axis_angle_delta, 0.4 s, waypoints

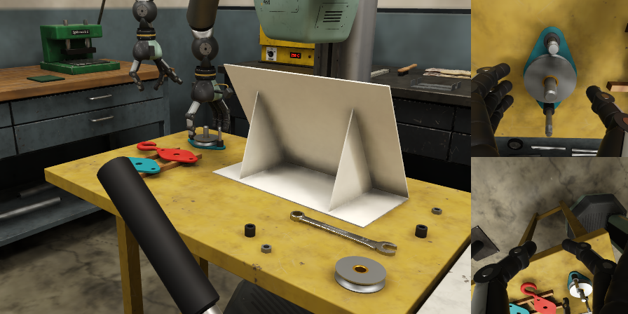R 421 -319 1004, 0 0 -100, -100 0 0, 32, tips 0 -26 145, 23 100 131, 0 24 147, -23 100 132. L 333 -60 910, 0 0 -100, 95 33 0, 95, tips 0 57 145, 23 -56 147, 0 -56 147, -23 -56 147. Base. Camera 864 1139 1263, -44 -84 -32, -89 46 0

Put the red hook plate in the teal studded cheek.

right position: 0.0 0.0 0.0; rotation: -0.99 0.17 0.01 0.1; gripper: 3.2; thumb: 0.0 0.0 0.0; index: 0.0 0.3 -0.3; middle: 0.0 0.0 0.0; ring: 0.0 0.3 -0.3
left position: 1.8 0.8 6.3; rotation: -0.86 0.50 0.12 0.4; gripper: 9.6; thumb: 0.0 0.0 0.0; index: 0.0 0.0 0.0; middle: 0.0 0.0 0.0; ring: 0.0 0.0 0.0
